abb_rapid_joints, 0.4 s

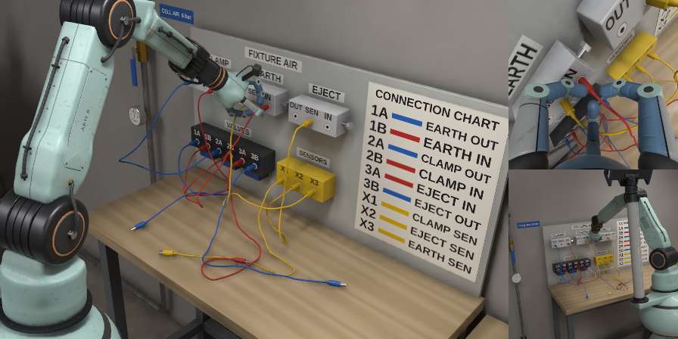R joints -19 18 98 112 -30 65, 638 104 322, 73 -21 -66, -69 -20 -70, 20, tips 0 -18 132, 16 9 132, -16 9 132. Torso joints 280. Base. Camera -397 -860 880, 64 61 -46, 69 -72 0
MoveAbsJ [-18.9,18.4,98.1,112.0,-29.5,65.4], vmax, fine, tool0;
g_MoveTo 20.1;
Set_thumb [0.0,-17.8,132.4];
Set_index [15.7,9.4,132.1];
Set_middle [-15.6,8.8,132.2];
Set_torso [280.0];
Set_base [0.0,0.0,0.0];

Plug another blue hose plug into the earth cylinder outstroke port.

MoveAbsJ [-20.3,14.5,101.8,112.4,-30.4,65.3], vmax, fine, tool0;
g_MoveTo 21.5;
Set_thumb [0.0,-18.2,132.5];
Set_index [16.1,9.7,132.1];
Set_middle [-16.1,8.9,132.2];
Set_base [0.1,0.0,0.0];
